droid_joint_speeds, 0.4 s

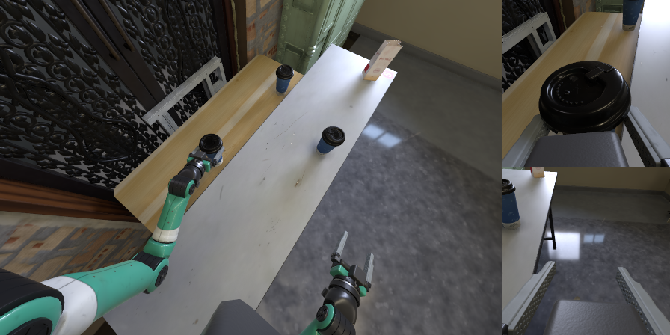R joints 8 -12 122 0 -49 0, 412 -258 917, 87 -12 -47, -14 -99 0, 80. L joints 21 -6 108 -2 -42 3, 416 365 874, 80 33 -50, 38 -92 0, 76. Torso joints 289. Base. Camera 245 33 1500, 29 22 -93, 60 -80 0

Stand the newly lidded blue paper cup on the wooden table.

[0.00, 0.00, 0.00, 0.00, 0.00, 0.00, 0.00, 0.38, 0.11, -0.26, 0.07, 0.17, -0.10, 0.10, 0.000, 0.000, 0.000, 0.000]
